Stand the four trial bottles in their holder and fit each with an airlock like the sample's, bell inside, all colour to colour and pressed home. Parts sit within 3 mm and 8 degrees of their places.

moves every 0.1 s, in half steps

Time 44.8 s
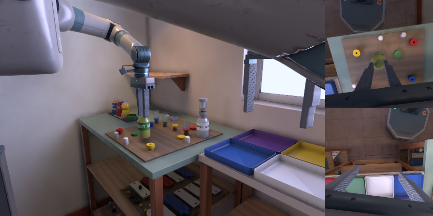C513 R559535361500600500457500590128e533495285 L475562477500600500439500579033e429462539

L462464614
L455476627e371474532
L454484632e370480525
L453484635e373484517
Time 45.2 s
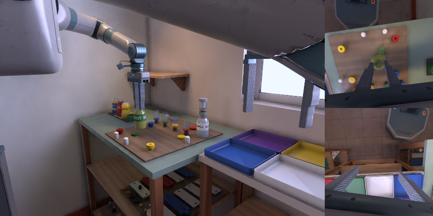C513 R559535361500600500457500590128e533495285 L468559497500600499439501579033e408457544

Re502498504 L453486635e382488510
L453488635e388492504
L455490639e402498499
L454488641e409498495
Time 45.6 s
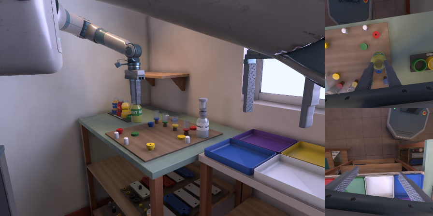C513 R559535361500600500457500590128e533494285 L461557520500600499439501579033e389456545

L457486647e424500494
L459486646e437502493
L461490645e451502493
L462492644e465502494
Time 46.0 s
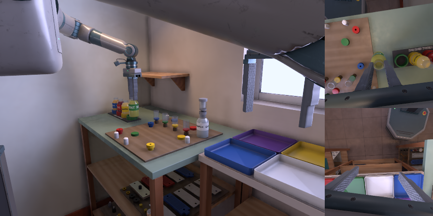C513 R559535361500600500457500590128e533495285 L454556544500600499439501579033e377456544

L465498644e480502497
L466504642e496502500
L470514621
L474522594
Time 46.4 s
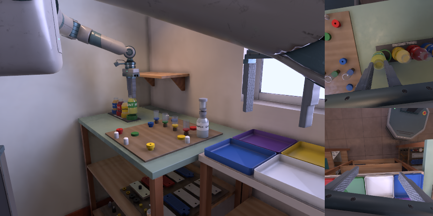C513 R559535361500600500457500590128e533495285 L449558566500600499439501579033e374457544

L482518555
hold
hold
hold
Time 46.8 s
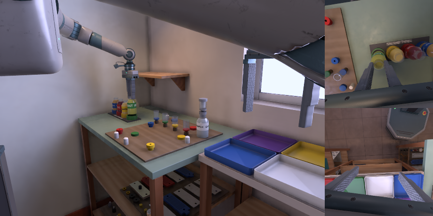C513 R559535361500600500457500590128e533495285 L448560571500600500439500579033e375457544

hold
hold
hold
hold
